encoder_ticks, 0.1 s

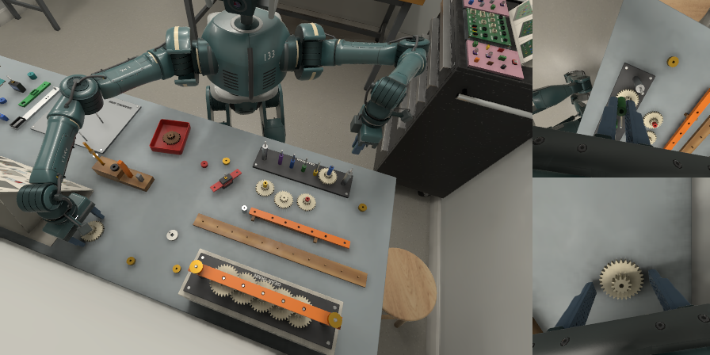R joints 103 54 -113 52 -76 86 -67, 540 -510 21, 0 0 -100, 89 -45 0, 77. L joints 122 57 -102 101 -70 101 -62, 432 285 162, 0 0 -100, 96 -29 0, 13. Torso joints 255. Base. Camera 858 -79 785, -49 11 -86, 14 99 5
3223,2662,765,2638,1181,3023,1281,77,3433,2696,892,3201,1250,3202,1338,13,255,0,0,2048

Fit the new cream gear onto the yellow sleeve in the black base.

3215,2664,766,2640,1180,3014,1282,77,3433,2696,892,3201,1250,3202,1338,0,255,0,0,2048
